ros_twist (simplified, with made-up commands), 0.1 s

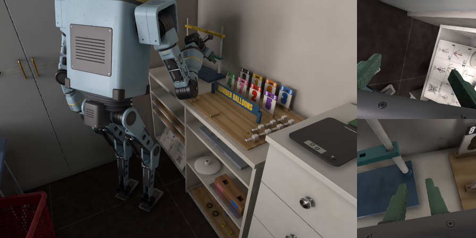R 465 -350 938, 61 -36 -70, -51 -86 -1, 30. L 132 298 441, 55 -22 -80, 66 -48 58, 110. Base. Camera -882 -819 1435, 74 39 -55, 45 -89 -3

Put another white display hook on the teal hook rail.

right_twist: {linear: {x: -0.138, y: -0.192, z: -0.041}, angular: {x: 0.00, y: 0.00, z: 0.00}}
right_gripper: {position: 0.030}
left_twist: {linear: {x: 0.000, y: 0.000, z: 0.000}, angular: {x: 0.00, y: 0.00, z: 0.00}}
left_gripper: {position: 0.110}
cmd_vel: {linear: {x: 0.000, y: 0.000}, angular: {z: 0.00}}
